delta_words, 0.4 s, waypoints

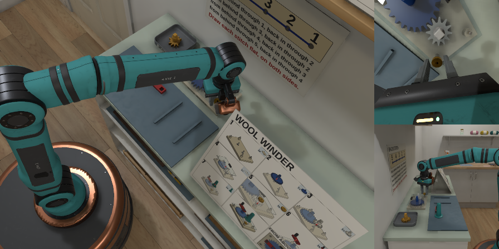R 144 946 562, 0 100 0, 98 0 20, 34. Base. Camera 1001, 4 90 44, 100 -4 0

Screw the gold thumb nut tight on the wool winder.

R up 1 ccw 55 B500500500
